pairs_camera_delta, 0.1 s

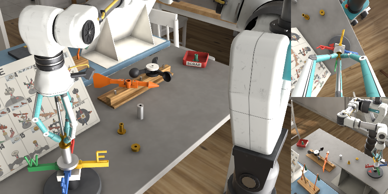R -204 101 805, 0 83 55, -22 54 -81, 10, tips 0 -13 199, 8 5 198, -11 5 199. Base. Camera 1462, 0 -83 -55

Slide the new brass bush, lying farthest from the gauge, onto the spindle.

position x=+0 y=+0 z=+0 grip=-10 thumb thumb_x=+0 thumb_y=+3 thumb_z=-1 index index_x=-3 index_y=-3 index_z=-1 middle middle_x=+4 middle_y=-3 middle_z=-1 | base forward=+0 left=+0 turn_left=+0.0
